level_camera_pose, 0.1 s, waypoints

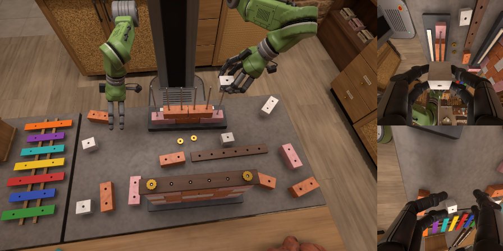R -271 673 419, -23 94 -27, 27 -20 -94, 51, tips 19 7 138, 18 74 147, -18 74 146, -18 7 134. L 139 516 443, -54 84 -3, 4 -1 -100, 33, tips 19 24 145, 18 -25 146, -18 -25 146, -18 25 145. Base. Camera 782, 2 88 48, 100 -2 0
R432668355477594473527480406051t500500500i500500500m500500500r500500500 L535629361446584497504499400033t500500500i500500500m500500500r500500500 B500500500

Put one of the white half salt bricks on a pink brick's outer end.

R432668355477593473527480406051i500502500r500501500 L535636360445584497504499400019t500473488i500538481m500538481r500463482 B501499500
